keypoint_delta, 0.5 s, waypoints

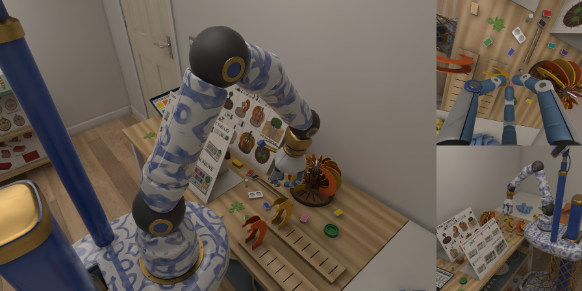R 156 637 645, -11 97 21, 88 0 48, 14, tips 0 -15 147, 13 7 146, -13 8 146. Base. Camera 821, -4 60 80, 100 6 0

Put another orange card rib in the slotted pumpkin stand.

R491499478489500469458500488t500500500i500500500m500500500 B500500500
